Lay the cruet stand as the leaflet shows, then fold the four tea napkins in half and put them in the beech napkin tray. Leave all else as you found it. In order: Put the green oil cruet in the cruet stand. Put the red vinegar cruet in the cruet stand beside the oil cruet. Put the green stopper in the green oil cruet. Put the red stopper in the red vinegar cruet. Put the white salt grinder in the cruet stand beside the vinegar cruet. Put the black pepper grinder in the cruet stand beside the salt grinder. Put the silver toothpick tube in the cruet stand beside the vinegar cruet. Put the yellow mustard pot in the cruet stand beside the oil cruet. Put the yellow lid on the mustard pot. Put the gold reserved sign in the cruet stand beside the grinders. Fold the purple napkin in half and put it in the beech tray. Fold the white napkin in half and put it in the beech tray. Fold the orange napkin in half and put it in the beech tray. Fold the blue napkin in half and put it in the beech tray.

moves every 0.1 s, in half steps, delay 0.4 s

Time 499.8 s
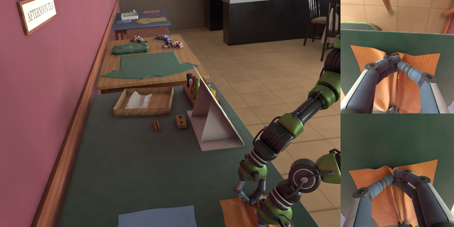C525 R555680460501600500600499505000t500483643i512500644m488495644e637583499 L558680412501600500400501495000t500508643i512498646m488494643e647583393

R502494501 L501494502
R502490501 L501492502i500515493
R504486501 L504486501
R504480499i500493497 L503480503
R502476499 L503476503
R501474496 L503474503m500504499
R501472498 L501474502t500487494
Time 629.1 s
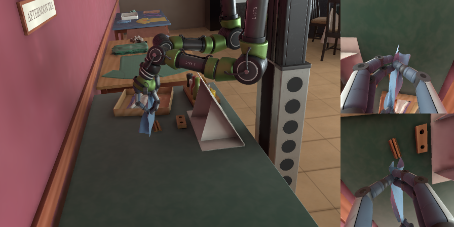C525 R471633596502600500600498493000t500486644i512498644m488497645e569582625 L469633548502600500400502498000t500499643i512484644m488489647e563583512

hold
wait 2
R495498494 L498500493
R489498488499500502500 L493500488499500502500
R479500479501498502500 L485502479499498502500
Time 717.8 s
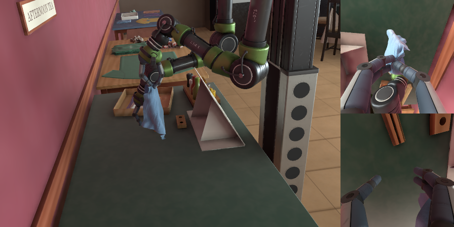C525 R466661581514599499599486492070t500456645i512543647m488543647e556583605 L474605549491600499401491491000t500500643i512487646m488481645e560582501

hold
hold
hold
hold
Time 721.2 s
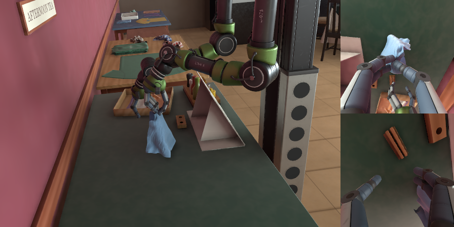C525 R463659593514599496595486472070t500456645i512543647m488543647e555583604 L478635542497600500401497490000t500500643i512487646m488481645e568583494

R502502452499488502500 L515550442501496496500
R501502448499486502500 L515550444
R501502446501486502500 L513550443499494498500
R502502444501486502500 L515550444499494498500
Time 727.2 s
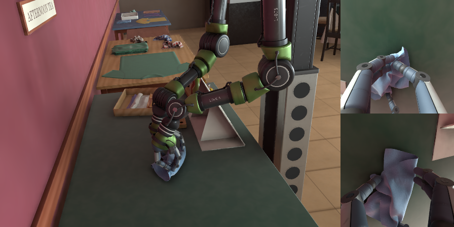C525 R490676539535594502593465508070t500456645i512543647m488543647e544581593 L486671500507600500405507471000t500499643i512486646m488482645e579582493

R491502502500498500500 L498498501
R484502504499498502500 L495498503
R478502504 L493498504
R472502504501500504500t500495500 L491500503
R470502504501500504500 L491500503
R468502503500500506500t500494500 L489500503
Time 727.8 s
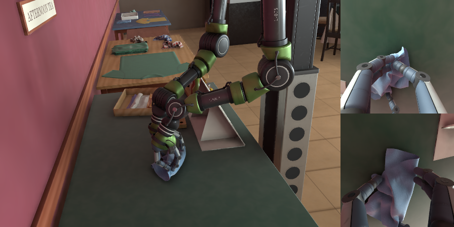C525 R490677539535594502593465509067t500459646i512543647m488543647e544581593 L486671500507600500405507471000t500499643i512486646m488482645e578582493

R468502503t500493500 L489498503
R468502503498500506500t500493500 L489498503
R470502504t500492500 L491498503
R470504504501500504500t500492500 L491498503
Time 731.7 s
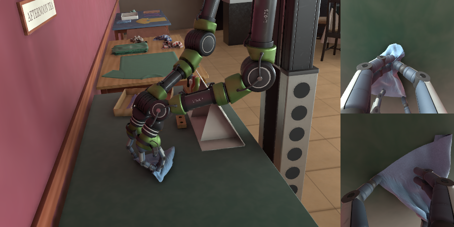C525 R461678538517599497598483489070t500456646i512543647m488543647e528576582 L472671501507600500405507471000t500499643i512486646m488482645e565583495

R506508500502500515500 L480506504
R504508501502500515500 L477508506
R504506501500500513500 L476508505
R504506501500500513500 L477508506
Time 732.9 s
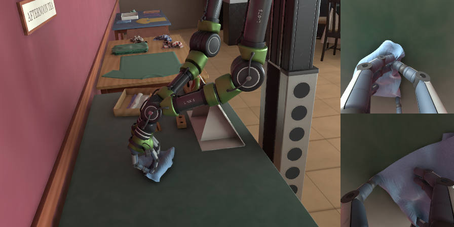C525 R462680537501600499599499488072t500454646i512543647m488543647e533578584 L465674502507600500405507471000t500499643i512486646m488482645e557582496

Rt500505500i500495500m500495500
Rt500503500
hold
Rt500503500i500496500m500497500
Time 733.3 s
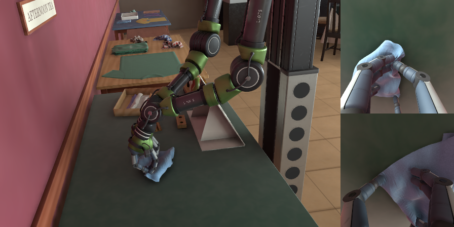C525 R462680537501600499599499488056t500463645i512536646m488536646e533578584 L465674502507600500405507471000t500499643i512486646m488482645e556582496

Rt500506500i500493500m500495500
Rt500508499i500492499m500493499
Rt500508498i500492499m500494499
Rt500507499i500491499m500494499
Rt500505500m500495500
R499502502t500504500i500491500m500496500
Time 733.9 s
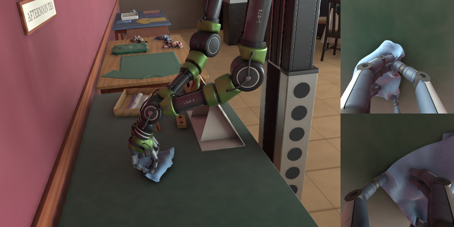C525 R462680537501600499599499488049t500467645i512533646m488532646e533578584 L465674502507600500405507471000t500499643i512486646m488482645e557582496

Rt500504500i500491500m500496500
Rt500504499i500491499m500496500
Ri500490499m500496500
Rt500503500i500489499m500496500
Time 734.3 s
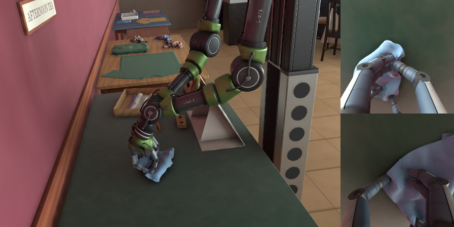C525 R462680537501600499599499488034t500475644i512529646m488525645e533578584 L465674502507600500405507471000t500499643i512486646m488482645e557582496

hold
Rt500502500i500490499
Rt500503499i500490498m500497499
Ri500491498
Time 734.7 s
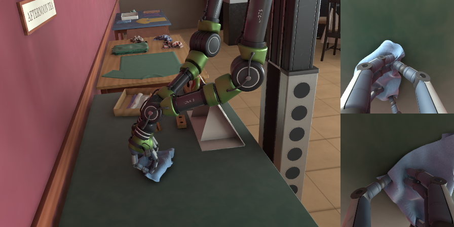C525 R462680537502600499599498488026t500480643i512527646m488520645e533577584 L465674502507600500405507471000t500499643i512486646m488482645e556582496

Rt500503500m500497500
Ri500494499
Rt500502500m500498500
Rt500502500i500496500m500497500
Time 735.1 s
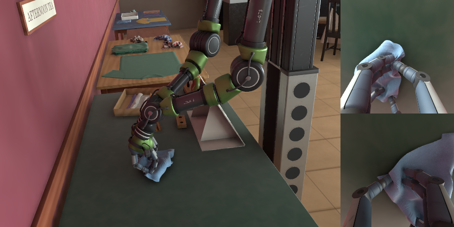C525 R462680537501600499599498488019t500483643i512521646m488517645e533577584 L465674502507600500405507471000t500499643i512486646m488482645e556582496

Rt500502500i500497500
Rt500502500i500497500m500496500
Rt500502500i500497500
Rt500502499m500495499
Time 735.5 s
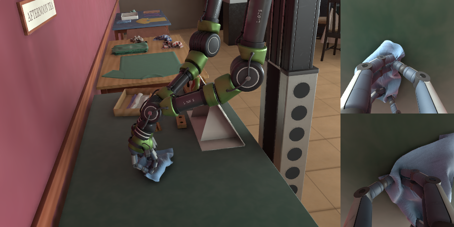C525 R462681537501600499599499488013t500485643i512515644m488515645e533578584 L465674502507600500405507471000t500499643i512486646m488482645e556582496

Rt500502499i500498500
Rt500502500i500498500m500495499
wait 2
Rt500502500i500497500m500497500
hold
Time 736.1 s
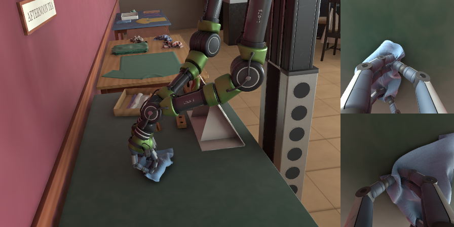C525 R462681537501600499599499488006t500488642i512511645m488513645e533578584 L465674502507600500405507471000t500499643i512486646m488482645e556582496

Ri500496500m500498500
Rt500503499m500498499
Ri500495499m500497499
hold
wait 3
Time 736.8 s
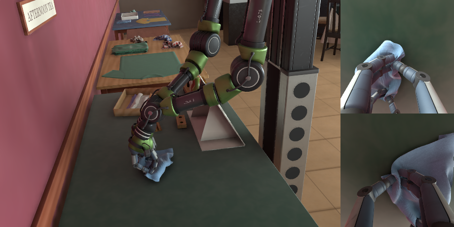C525 R462680537501600499599499488002t500491643i512510645m488508645e533578584 L465674502507600500405507471000t500499643i512486646m488482645e556582496

Rt500507497i500492497m500494498
Rt500512494i500488495m500490496
Ri500488495
Rt500511495m500491496
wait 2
R502496501i500490496
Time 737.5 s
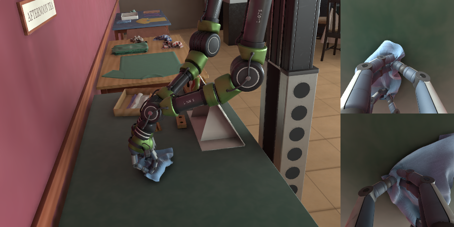C525 R462681537501600499599499488000t500493642i512507644m488506644e533577584 L465674502507600500405507471000t500499643i512486646m488482645e556582496

R502494501
R502488501m500491496
R501484502
R503478505
R502474509m500491496
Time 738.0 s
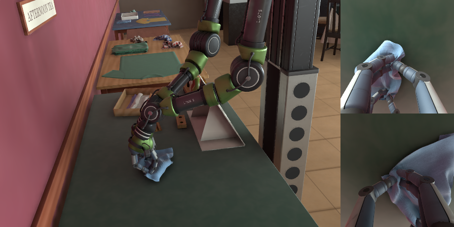C525 R462681537501600499599499488000t500494642i512506644m488506644e533578584 L465674502507600500405507471000t500499643i512486646m488482645e557582496

R501468511
R501466511
R502474509
hold
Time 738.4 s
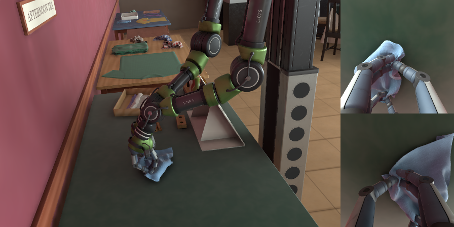C525 R462678538501600499599499488000t500494642i512505644m488506644e534578585 L465674502507600500405507471000t500499643i512486646m488482645e557582496

hold
hold
hold
hold
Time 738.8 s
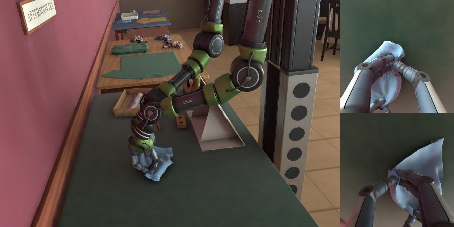C525 R462674539501600499599499488000t500494642i512505644m488506644e537579588 L465674502507600500405507471000t500499643i512486646m488482645e557582496

R503490503501500498500 L504490501501498504500
R505480506499500496500 L508478502502498509500
R507466511499500498500 L510464503505496512500
R513456514496502501500 L513452504505496510500
R513450519 L511446505508494509500
R515446519494502505500 L513444506508494509500
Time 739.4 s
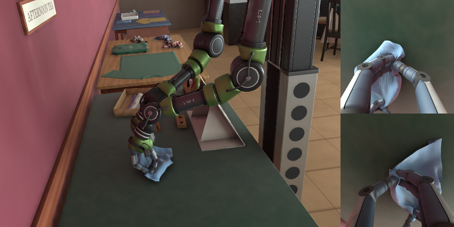C525 R462673539501600499599499488000t500494642i512505644m488506644e538580588 L465674502507600500405507471000t500499643i512486646m488482645e557582496

R513448520496502505500 L510444507507494506500
R515448521496504507500 L510444509507494506500
R513448520496504507500 L509446513507496506500
R512448522496504507500 L508446515507496506500
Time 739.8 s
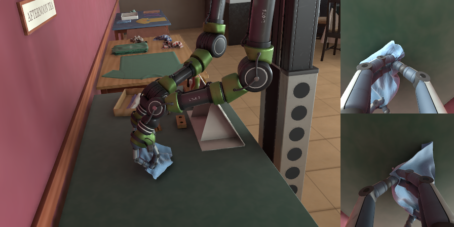C525 R463667541502600498599498487000t500494642i512505644m488506644e542581592 L466667502501600503405502468000t500499643i512486646m488482645e564583495

R514448525496504505500 L510448515507498506500
R515448525496506505500 L509448517507498506500
R515448527496506505500 L508448521506498508500
R514450529496506507500 L506448523506500508500
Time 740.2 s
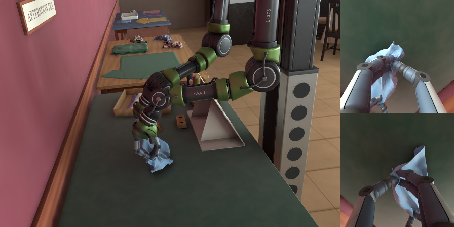C525 R465659544498600495599501486000t500494642i512505644m488506644e548582598 L468659504497600507406500465000t500499643i512486646m488482645e569583494

R514450531496506507500 L505448524506500508500
R513450533496508507500 L505450526507500506500
R515450536496508507500 L506452529507500506500
R513452535496508505500 L504452530505500506500
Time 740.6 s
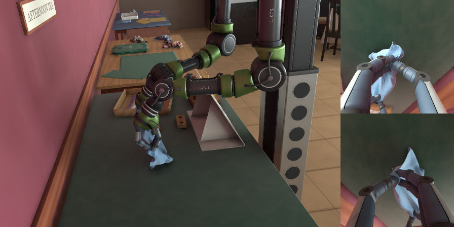C525 R467651548495600493598504483000t500494642i512505644m488506644e553583602 L469650507493599511407497464000t500499643i512486646m488482645e573583494

R513454535498506506500 L501452532505502506500
R510456536498506506500 L501454534505502506500
R508456538498506506500 L498456535
R506458537498506506500 L498458535505502504500
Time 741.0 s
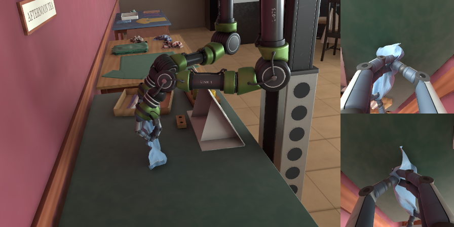C525 R468643553491599491598507479000t500494642i512505644m488506644e559583607 L469642511489598514407495464000t500499643i512486646m488482645e576582493

R504460537498506506500 L496460536
R503462538499506504500 L496462536503502503500
R503462540499506504500 L495462538503500503500
R503462540499506504500 L495462538503502505500
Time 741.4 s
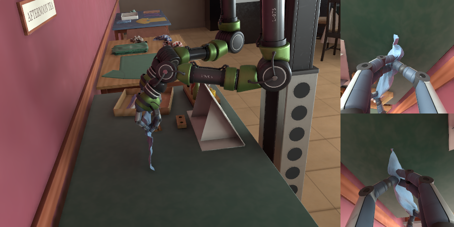C525 R470636558487599490596510476000t500494642i512505644m488506644e564582610 L469635516486598516407493464000t500499643i512486646m488482645e577582492

R502464542499506504500 L494464540
R502466542499506504500 L492464541503502503500
R499466546499506504500 L491464543503502503500
R499466546499506504500 L491466543
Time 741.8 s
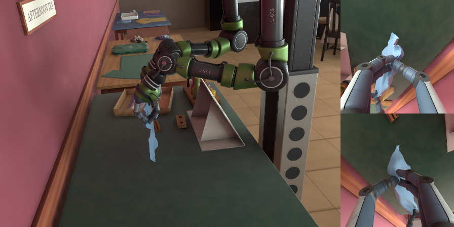C525 R470629565484598489595512472000t500494642i512505644m488506644e569582612 L468628522485597519407492465000t500499643i512486646m488482645e574583492

R498466548499506504500 L491466545503502503500
R497468547499506504500 L490468547
R496468549 L490468549503502503500
R495470551499504504500 L490470549
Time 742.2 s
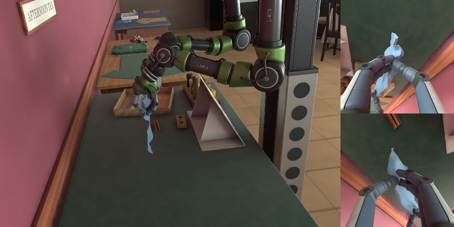C525 R470624571482598489594514469000t500494642i512505644m488506644e571581613 L466623528483597520407491466000t500499643i512486646m488482645e572583493

R495472553499504504500 L487472550501502502500
R494474550499506504500 L485472550501502502500
R493478544 L489476545
R494482536 L492482535
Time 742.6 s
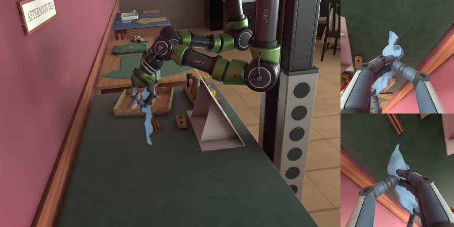C525 R469619578480597489593515466000t500494642i512505644m488506644e575581613 L464618536482596521406490466000t500498643i512486646m488482645e568583494

R498488522 L496490522500502500500
hold
L501496502
R502498501
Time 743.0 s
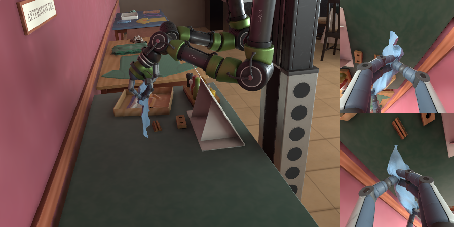C525 R467614587478597488592516464000t500494642i512505644m488506644e577580610 L462614544481596522406489467000t500498643i512486646m488482645e562583498

hold
hold
hold
hold
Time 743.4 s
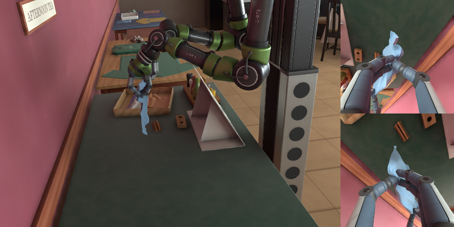C525 R467613589478597489592516463000t500494642i512505644m488506644e577580610 L461613547481596522406489468000t500498643i512486646m488482645e561583498

L502500499
hold
hold
hold
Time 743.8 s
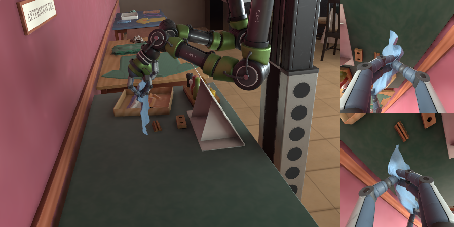C525 R467613589478597489592516463000t500494642i512505644m488506644e577580610 L461613547481596522406489468000t500498643i512486646m488482645e561583498

hold
hold
hold
hold
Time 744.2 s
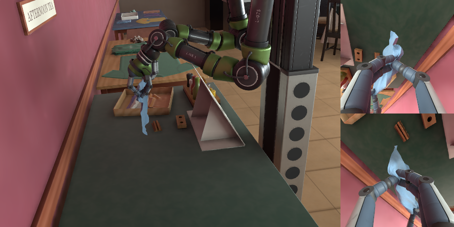C525 R467613589478597489592516463000t500494642i512505644m488506644e577580610 L461613547481596522406489468000t500498643i512486646m488482645e561583498

hold
hold
hold
B500496500
